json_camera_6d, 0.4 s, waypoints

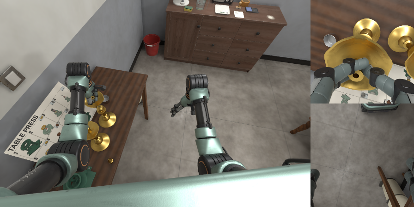R 165 45 772, 0 54 84, -100 8 -5, 126, tips 0 -75 146, 12 74 147, -12 74 147. L -330 -22 775, -13 44 89, -1 89 -45, 0, tips 0 7 144, 12 1 142, -12 -22 147. Base. Camera 1693, 0 -54 -84
{"right": {"position": [0.165, 0.045, 0.772], "rotation": [0.098, 0.839, -0.536, -0.995, 0.083, -0.053], "gripper": 0.126, "thumb": [0.000, -0.075, 0.146], "index": [0.012, 0.074, 0.147], "middle": [-0.012, 0.074, 0.147]}, "left": {"position": [-0.330, -0.022, 0.775], "rotation": [0.991, 0.066, 0.115, -0.007, 0.894, -0.449], "gripper": 0.000, "thumb": [0.000, 0.007, 0.144], "index": [0.012, 0.001, 0.142], "middle": [-0.012, -0.022, 0.147]}, "base": [0.000, 0.000, 0.000]}

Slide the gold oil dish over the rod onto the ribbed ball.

{"right": {"position": [0.165, 0.045, 0.772], "rotation": [0.099, 0.839, -0.534, -0.995, 0.083, -0.053], "gripper": 0.126, "thumb": [0.000, -0.075, 0.146], "index": [0.012, 0.074, 0.147], "middle": [-0.012, 0.074, 0.147]}, "left": {"position": [-0.330, -0.020, 0.778], "rotation": [0.991, 0.066, 0.116, -0.007, 0.894, -0.447], "gripper": 0.000, "thumb": [0.000, -0.016, 0.131], "index": [0.012, 0.008, 0.138], "middle": [-0.012, 0.002, 0.138]}, "base": [0.000, 0.000, 0.000]}
